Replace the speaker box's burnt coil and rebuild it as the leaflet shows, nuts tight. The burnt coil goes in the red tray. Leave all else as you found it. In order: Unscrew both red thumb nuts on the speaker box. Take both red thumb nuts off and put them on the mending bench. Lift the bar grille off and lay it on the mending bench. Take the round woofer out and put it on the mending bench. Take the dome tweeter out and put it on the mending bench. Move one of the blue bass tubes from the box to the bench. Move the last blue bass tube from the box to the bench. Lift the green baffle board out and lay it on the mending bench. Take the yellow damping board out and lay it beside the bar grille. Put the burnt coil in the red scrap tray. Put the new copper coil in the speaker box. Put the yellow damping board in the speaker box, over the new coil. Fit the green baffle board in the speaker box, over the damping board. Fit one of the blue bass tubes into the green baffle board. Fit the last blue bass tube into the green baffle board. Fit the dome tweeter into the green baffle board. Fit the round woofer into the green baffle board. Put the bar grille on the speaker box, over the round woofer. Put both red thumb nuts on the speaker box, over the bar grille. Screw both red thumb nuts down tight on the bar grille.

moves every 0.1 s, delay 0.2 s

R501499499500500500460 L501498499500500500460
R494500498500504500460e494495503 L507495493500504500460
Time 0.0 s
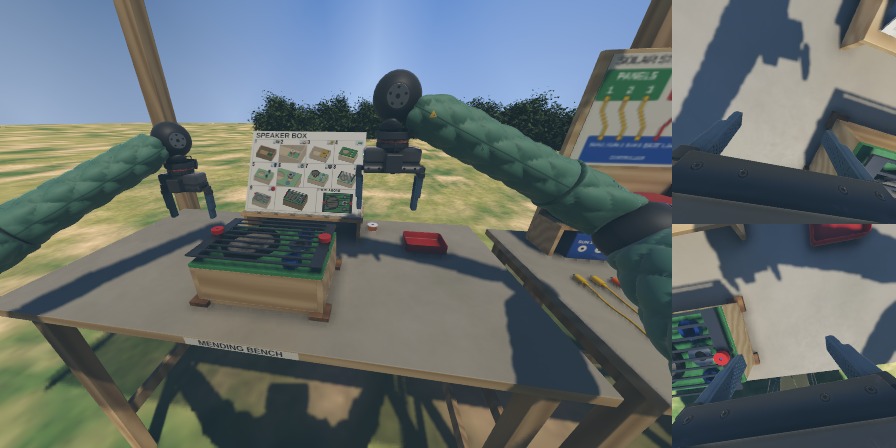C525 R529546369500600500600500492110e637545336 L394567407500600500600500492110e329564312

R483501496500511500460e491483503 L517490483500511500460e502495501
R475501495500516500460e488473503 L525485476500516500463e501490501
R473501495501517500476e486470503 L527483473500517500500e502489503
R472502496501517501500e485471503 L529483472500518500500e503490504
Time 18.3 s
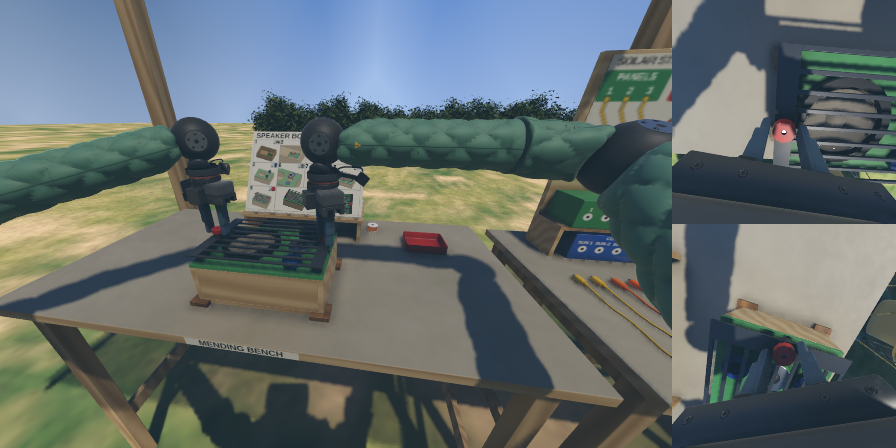C525 R494565367500600500519500402036e617511338 L427565377500600500587500451036e327540307

R501498499501555500500 L501498499500555500500
R501498498500555501500e494480493 L501498498500555500500
R501499499500554501500 L501499499500555500500
R501498499500555500500 L501499499500555500500e502505504
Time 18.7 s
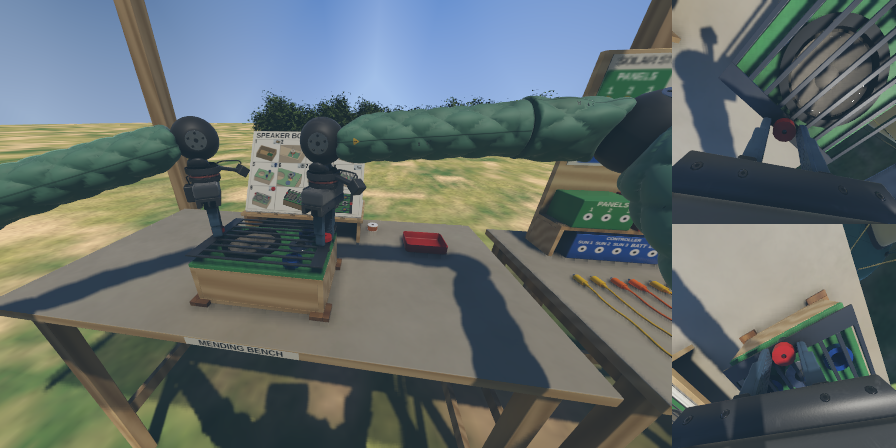C525 R494565367500600500440500420036e616501333 L427565377500600500522500402036e327542308

R501499499500555500500 L501498499500555500500
R501498499500556500500e489476490 L501498499500556500500
R500498499501555500500 L501498499501555500500
R500498498501555500500 L501498498501555500500e502506504
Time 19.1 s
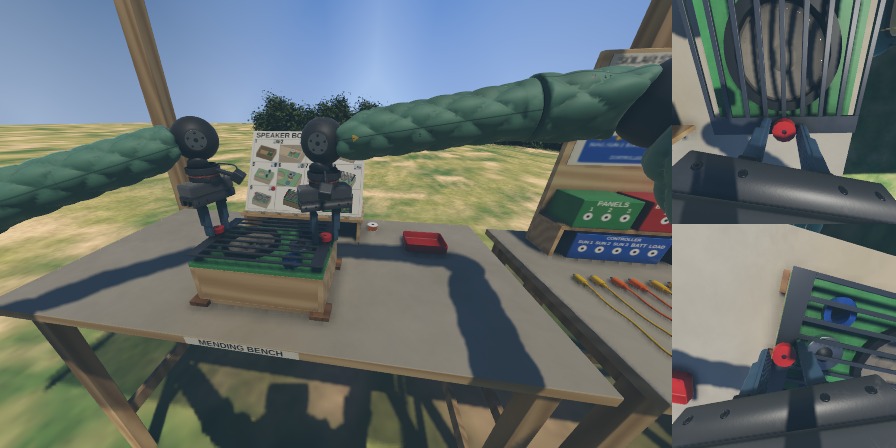C525 R495565367500600500400500491036e614490328 L427565377500600500442500418036e328544308

R501498498500556500500 L501499498500556500500
R501498499500556500500 L501498499500556500500e503505505
R501498499500556500500 L501499500500556501500
R501498499500554500500e481475486 L501498499500554501500
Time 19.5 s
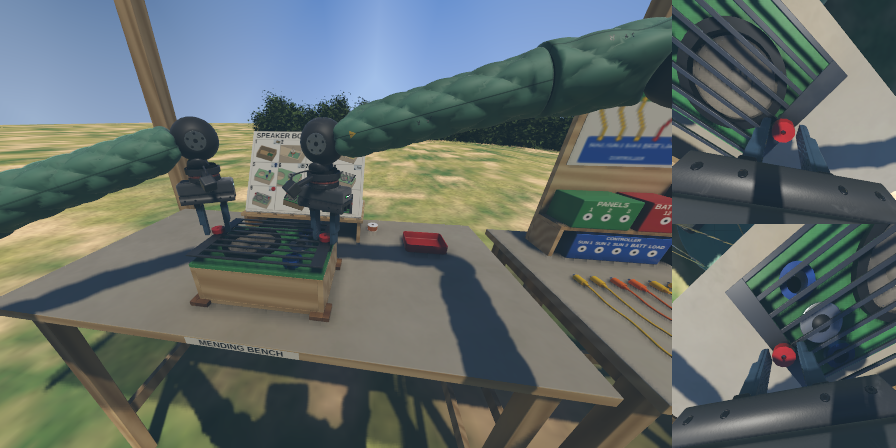C525 R494565367500600500426500567036e609479322 L427565377500600500401500487036e328547309

R501498499500546500500 L501498498500546500500e501506503
R501498499501535500500 L501498499500535500500
R501498499501520500500 L501498499500520500500
hold
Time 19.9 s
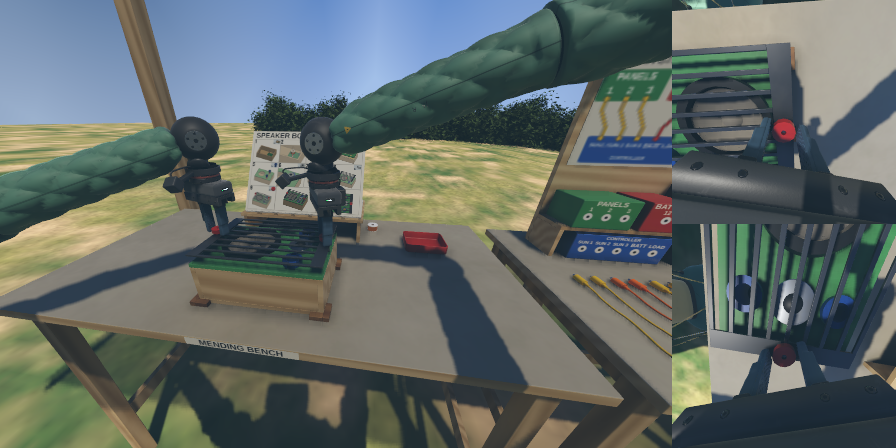C525 R494565367500600500486500599036e603468315 L427565377500600500415500553036e328548310

hold
R501499499500499500485 L501499499500500500485
hold
L501498499
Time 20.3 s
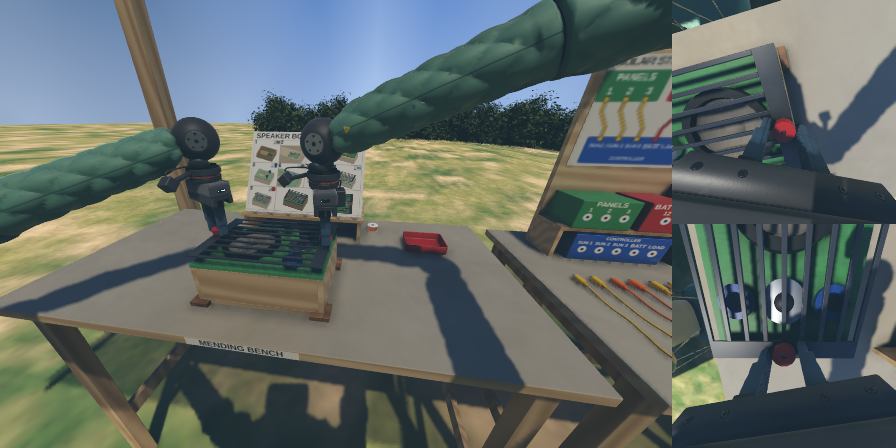C525 R494565367500600500492500600036e602467314 L427565377500600500419500558028e328549310

hold
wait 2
R501499499500486501500 L501498499501486500500
R501499499500471501500 L501498499501470500500e500498500
R501499499500458500500 L501498499500458500500
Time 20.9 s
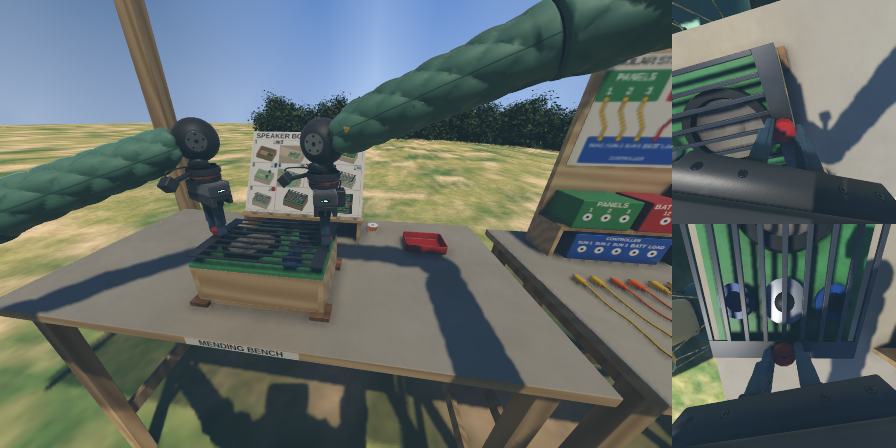C525 R495565367501600500489500599028e603468315 L427565377500600500417500556027e328549310

R501499499500449500500 L501498499500449500500e500497500
R500499499500445500500 L501498499500445500500
R500499499500444500500 L501498499500444500500e501495500
R500499499500444500500e508533520 L501498499500444500500
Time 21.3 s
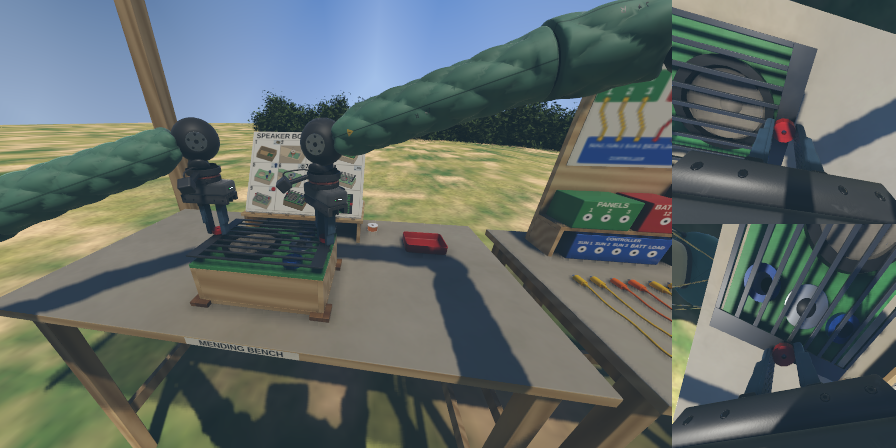C525 R495565367500600500431500572027e609479322 L427565377500600500400500493027e328547309

R500499499499443500500 L501498499500444500500
R500499499499444500500e506530519 L501498499500445500500
R501499499500445501500 L501498499500445500500
R501499499500443501500 L501498499500443500500
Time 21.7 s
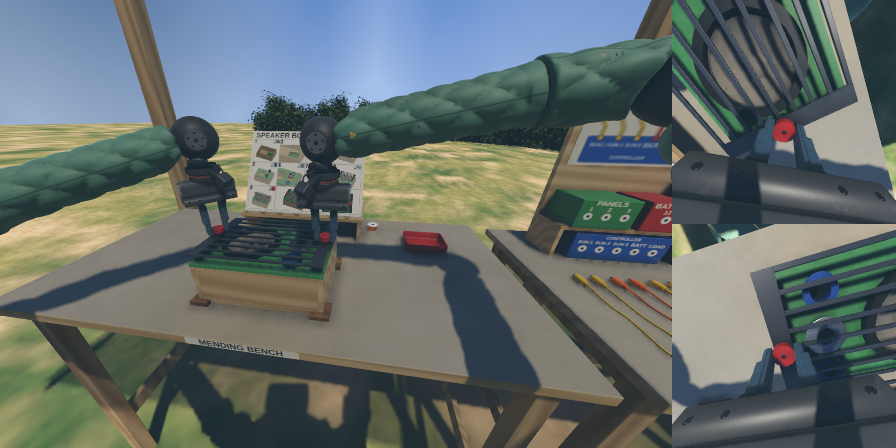C525 R494564367501600500400501497027e613491329 L427564377500600500438500422027e328544308

R501499499499445501500e503529515 L501498499500445500500e501496501
R500499499499445501500 L501498499500445500500
R500499499500445500500 L501498499500445500500
R501499499500445500500e501527513 L501498499500446500500e501496501
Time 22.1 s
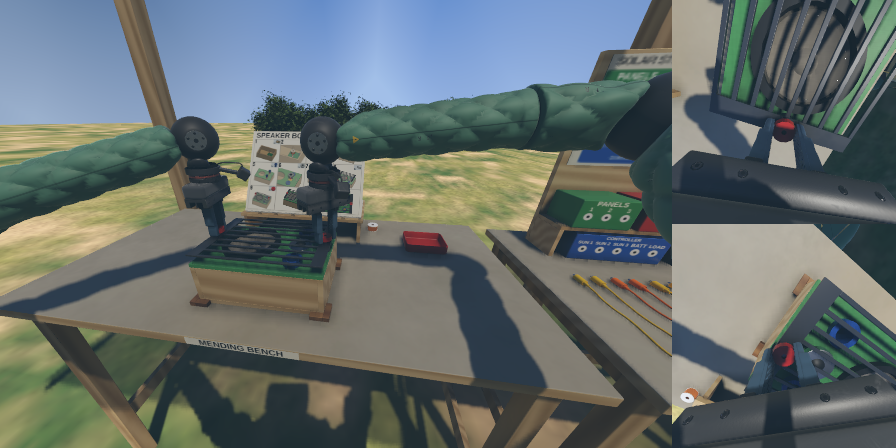C525 R495564367501600501436501423027e616502334 L427565377500600500517500401027e327542307

R501499499499445500500 L501498499500445500500
R501499499499443500500e499526512 L501498499500443500500
R501499499499445500500 L501498499500445500500
R501499499499445500500e498524511 L501498499500445500500e501495501
